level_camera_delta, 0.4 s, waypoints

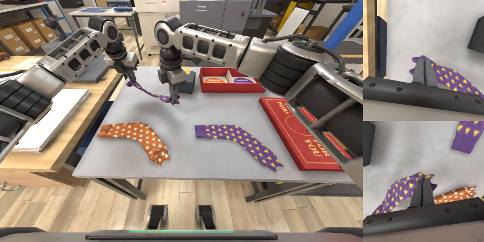R -30 303 382, 1 100 1, 47 0 -89, 2. L -226 302 513, 4 95 31, 99 1 -14, 2. Base. Head 0 50. Camera 416, 0 77 64, 100 0 0

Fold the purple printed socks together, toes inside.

R597498454501497499498 L596500446504496498501 B500500500 E500499
